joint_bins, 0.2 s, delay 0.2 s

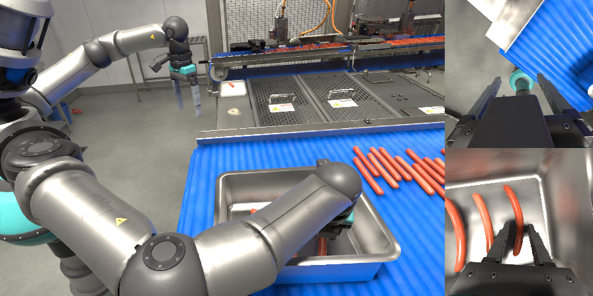R joints 82 89 -88 86 -78 65 -38, 392 -478 29, 33 16 -93, 51 -86 3, 39. L joints 108 16 -89 78 -74 99 -116, 435 6 184, 0 0 -100, 0 -100 0, 80. Torso joints 277. Camera 5 -622 510, 56 63 -54, 71 -70 -8

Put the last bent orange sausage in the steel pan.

130 128 131 129 127 133 129 126 128 128 128 128 128 128 128 255 128
